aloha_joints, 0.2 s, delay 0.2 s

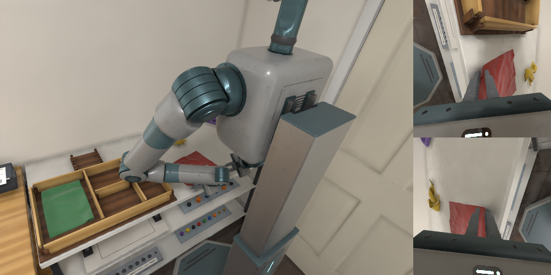R joints 25 42 -110 123 -28 -88 19, 309 -190 17, 64 0 -77, -77 1 -64, 15. L joints 34 15 -121 116 -13 -105 27, 300 31 18, 64 0 -77, 77 0 64, 16. Torso joints 929. Base. Camera -319 550 855, 62 -56 -56, -60 -79 12
[0.592, 0.268, -2.111, 2.017, -0.236, -1.828, 0.469, 0.12, 0.444, 0.733, -1.927, 2.154, -0.481, -1.534, 0.324, 0.12, 0.929, 0.000, 0.000, 0.000]

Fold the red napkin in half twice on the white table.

[0.579, 0.274, -2.105, 2.051, -0.254, -1.855, 0.456, 0.12, 0.435, 0.735, -1.930, 2.187, -0.489, -1.570, 0.307, 0.12, 0.928, 0.000, 0.000, 0.000]
